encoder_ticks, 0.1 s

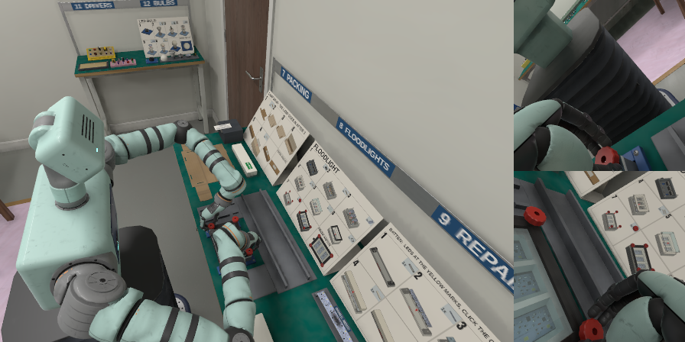R joints 65 49 -66 118 62 -85 88, 477 -71 58, -1 0 -100, 93 38 -1, 24, tips 11 20 105, 18 56 106, 3 57 105. L joints 84 43 -84 96 150 -97 -74, 381 81 57, 0 -1 -100, 97 24 -1, 18, tips 14 -24 104, 18 -54 104, 3 -55 106. Torso joints 225. Base. Camera 268 -573 920, 30 68 -67, 93 -38 4
2792,2602,1294,3389,2758,1082,3050,24,11,20,105,18,56,106,3,57,105,3007,2539,1093,3135,3757,945,1205,18,14,-24,104,18,-54,104,3,-55,106,225,0,0,2048

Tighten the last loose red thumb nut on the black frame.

2805,2659,1288,3336,2883,1340,2570,5,13,29,103,18,50,104,3,54,104,3016,2518,1087,3120,3770,908,1189,16,14,-25,104,18,-55,104,3,-56,106,225,0,0,2048
